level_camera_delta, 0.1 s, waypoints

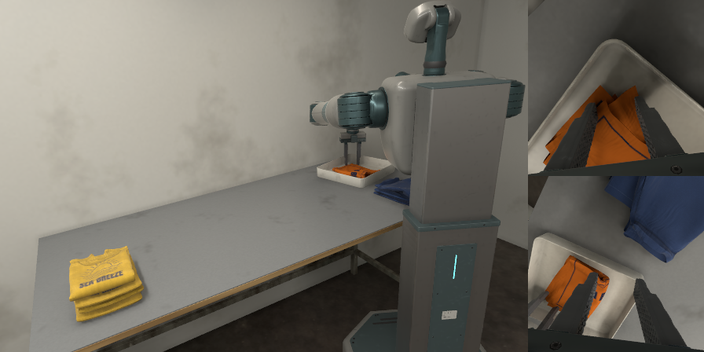R 521 445 1565, -13 97 18, -53 9 -84, 50. L 425 640 1867, -2 100 0, 100 2 -1, 52. Base. Camera 665, -3 34 94, 100 8 0

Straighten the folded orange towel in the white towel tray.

R500500500500501499500 L500506499500501500500 B499500499
